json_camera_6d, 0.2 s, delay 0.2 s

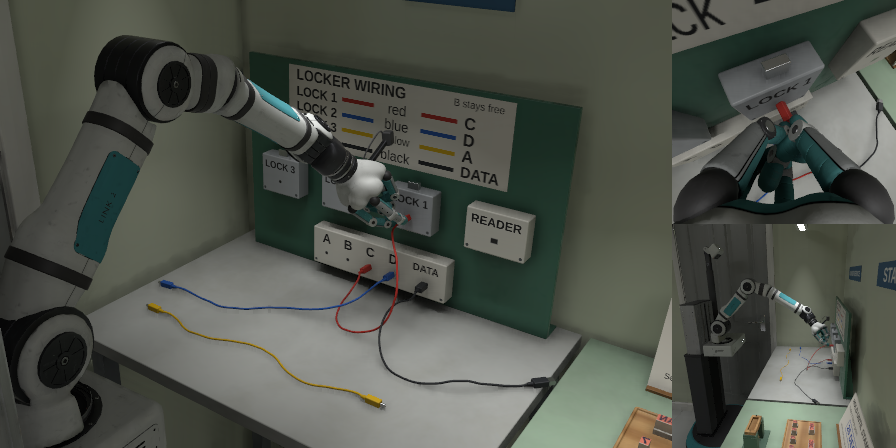R 117 -20 1459, 66 51 55, -20 83 -53, 16, tips 0 19 122, -21 6 82, 9 13 150, -7 11 148, 11 13 101. Base. Camera 788, 1 -91 -41
{"arm": {"position": [0.117, -0.020, 1.459], "rotation": [0.722, -0.242, -0.649, -0.199, 0.826, -0.528], "gripper": 0.016, "thumb": [0.000, 0.019, 0.122], "index": [-0.021, 0.006, 0.082], "middle": [0.009, 0.013, 0.150], "ring": [-0.007, 0.011, 0.148], "little": [0.011, 0.013, 0.101]}, "base": [0.000, 0.000, 0.000]}

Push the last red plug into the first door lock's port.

{"arm": {"position": [0.119, -0.021, 1.460], "rotation": [0.721, -0.242, -0.649, -0.195, 0.829, -0.525], "gripper": 0.034, "thumb": [0.000, 0.027, 0.108], "index": [-0.020, 0.006, 0.092], "middle": [0.015, 0.019, 0.150], "ring": [-0.013, 0.019, 0.148], "little": [0.018, 0.009, 0.094]}, "base": [0.000, 0.000, 0.000]}
